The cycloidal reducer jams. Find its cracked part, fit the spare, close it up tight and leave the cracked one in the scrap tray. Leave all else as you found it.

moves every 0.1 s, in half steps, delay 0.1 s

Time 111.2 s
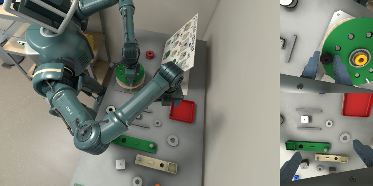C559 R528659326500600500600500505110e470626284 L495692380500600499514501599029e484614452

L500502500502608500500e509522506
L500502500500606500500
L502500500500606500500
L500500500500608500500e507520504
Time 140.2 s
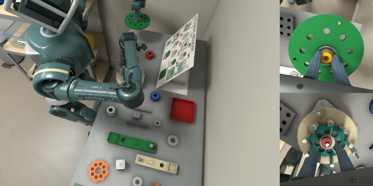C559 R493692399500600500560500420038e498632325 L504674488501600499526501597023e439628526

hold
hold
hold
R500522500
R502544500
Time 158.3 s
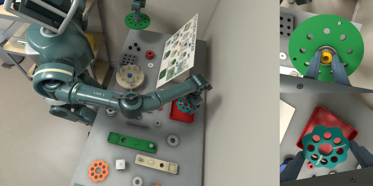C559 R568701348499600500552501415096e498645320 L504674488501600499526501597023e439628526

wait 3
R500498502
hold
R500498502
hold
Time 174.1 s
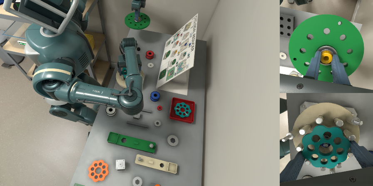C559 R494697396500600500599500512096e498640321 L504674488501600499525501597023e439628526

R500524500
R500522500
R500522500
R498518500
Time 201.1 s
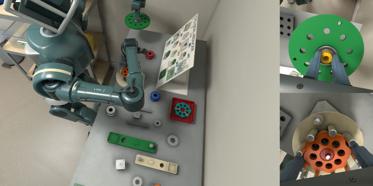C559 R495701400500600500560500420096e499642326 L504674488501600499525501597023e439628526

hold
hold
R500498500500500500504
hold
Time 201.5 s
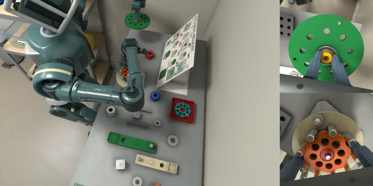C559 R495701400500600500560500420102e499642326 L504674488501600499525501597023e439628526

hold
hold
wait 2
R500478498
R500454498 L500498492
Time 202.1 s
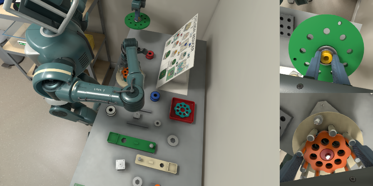C559 R495701400500600500560500420106e499642326 L504674488501600499525501597023e439628526

R500436498e495460497 L495496454
R504430491 L489494412
R516444462 L487494393
R530468431 L487494391
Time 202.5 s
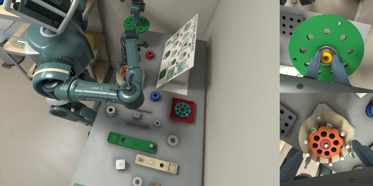C559 R496687398500600500560500420106e498634324 L502673475501600499525500597023e443626524

R538484414 L489494392e553466458
R541492406 L487494391e555462450
R542494404 L487496393e554464444
R544494405 L487496393e555468438
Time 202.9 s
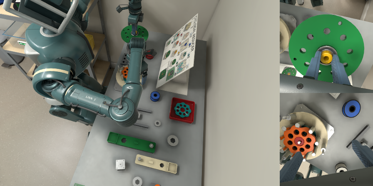C559 R504683379500600500560500420106e492634308 L499673451500600499526501597023e455619515

R544494405 L487494391e555470429
R544494405 L489496394500500500500e552470423
R544492405 L489498394e549474418
R544492405 L487498391e546476413
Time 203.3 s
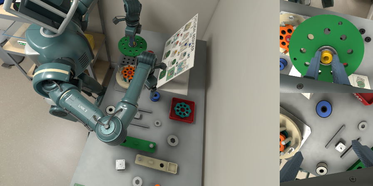C559 R514682358500600500560500420106e482636292 L496672427500600500525500597023e467612499

R542494402 L487498391e541480408
R542494404 L488500398e534486411
R544494405 L490516416e528498424
R540494412 L494534440e522508443
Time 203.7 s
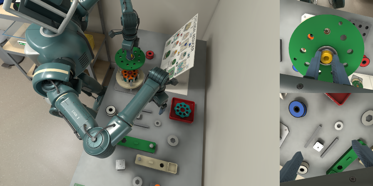C559 R523680336500600500560500420106e474638283 L493673404500600500526500597023e476608479

R525496448 L498546471
R507498483 L500544492
L502528502
hold
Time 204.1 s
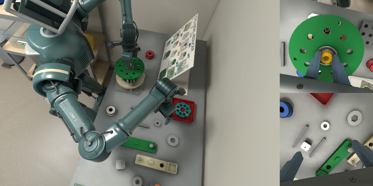C559 R528680326500600500560500420106e470639280 L492683398500600499525501597023e481611471

hold
hold
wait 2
L500508500
L498520498
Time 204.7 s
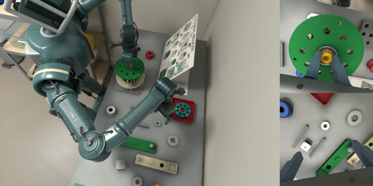C559 R528680326500600500560500420106e470639280 L493683398500600499526501597023e481611471

L498522498
L500516500
L500512500
L500512500
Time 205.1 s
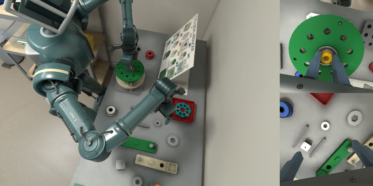C559 R528680326500600500560500420106e470639280 L493687398500600499526501597023e482613471

L500514500
L500514500
L500512500
L500510500
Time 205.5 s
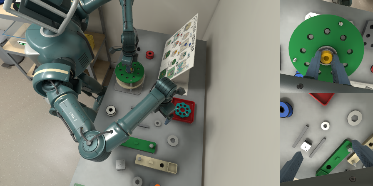C559 R528680326500600500560500420106e470639280 L493691398500600499526501597023e483615470

hold
hold
hold
L500502500500500500510
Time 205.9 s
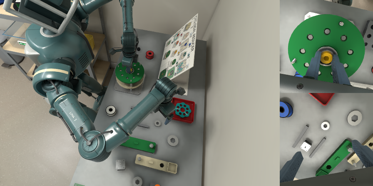C559 R528680326500600500560500420106e470639280 L493692398500600499526501597023e483616470

L500500500
hold
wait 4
L500500500500500500503
hold
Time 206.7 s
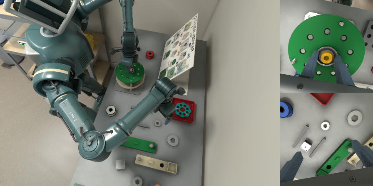C559 R528680326500600500560500420106e470639280 L493692398500600499526501597033e483616470

hold
hold
hold
L502480513500500500508e490484510
L505462527
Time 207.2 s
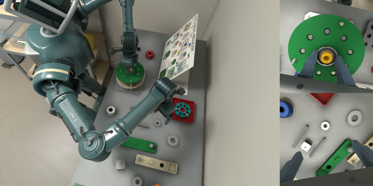C559 R528680326500600500560500420106e470639280 L493692398500600499526501597041e483616470

L511472557
L517492587
L521500600
L519502600e463510584
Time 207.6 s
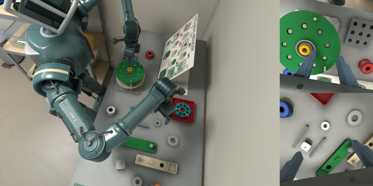C559 R528680326500600500560500420106e470639280 L496687413500600499526501597044e479614482

L517510597e460512578
L519516596e459520573
L519526596e460528567
L517534595e461532562
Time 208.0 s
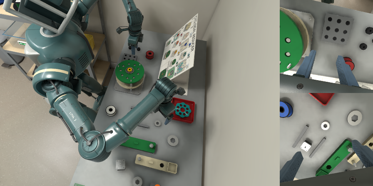C559 R528680326500600500560500420106e470639280 L500689435500600499526501597044e470617500

L518536593e460534557
R500500500 L520536592e459532551
L518538591e461532543
L518542585e464528536
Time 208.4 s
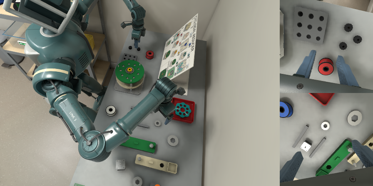C559 R528679326500600500560500420106e470639280 L505697456500600499526501597044e461625513

L513560558e483530521
L506572530e500530508
L502550511
L500516502
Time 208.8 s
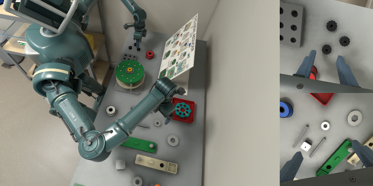C559 R528680326500600500560500420106e470639280 L507711467500600499526501597044e456632518

hold
hold
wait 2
L500524498500500500491
L500548498
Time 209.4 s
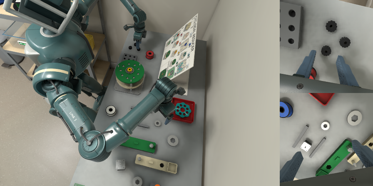C559 R528679326500600500560500420106e471639280 L507711467501600499526500597044e457632518

L500548500
L500532500
L500516500
hold
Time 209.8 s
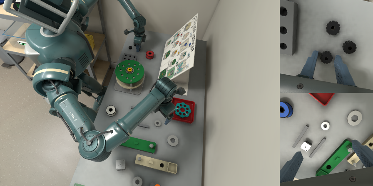C559 R528679326500600500560500420106e471639280 L507720467500600499526501597035e459636518

hold
hold
L500500500500500500483
hold
hold
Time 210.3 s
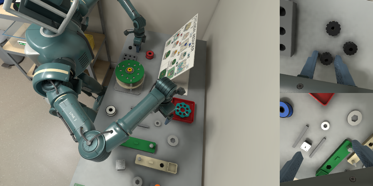C559 R528679326500600500560500420106e471639280 L507721467500600499526500597033e459637518

hold
hold
L500500500500500500493
L500500500500500500504
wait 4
L500466500
L500432498e485470505
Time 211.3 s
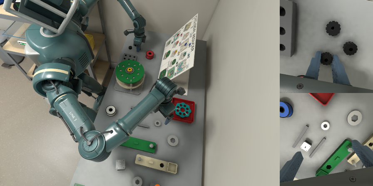C559 R528679326500600500560500420106e471639280 L507721467500600499526500597023e459637518

L500416492e488462500
L496418479e493464496
L493430454e512466482
L492444429e529466469
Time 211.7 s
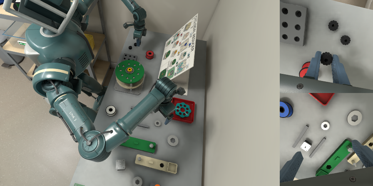C559 R528679326500600500560500420106e471639280 L506704464501600499526500597023e456629518

L491454414e539468457
L488460408e543468449
L488462406e544470444
L489464404e541468439
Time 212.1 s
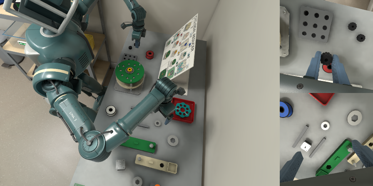C559 R528680326500600500560500420106e471639280 L504693446500600500526500597023e464622509

L487470403e540470433
L487476403e539476430
L487486402e538480424
L488494400
